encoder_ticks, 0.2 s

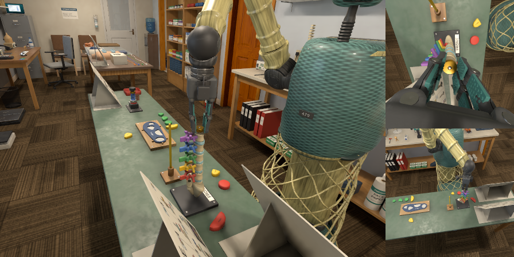R joints 150 10 24 105 154 53 156, 701 -95 1036, 0 0 -100, -84 55 0, 24. Torso joints 556. Base. Camera 1103 365 1316, -57 -70 -44, -78 62 3
3754,2166,2323,3248,3801,2650,3828,24,556,0,0,2048

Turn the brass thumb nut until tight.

3752,2174,2331,3247,3790,2656,3803,34,556,0,0,2048
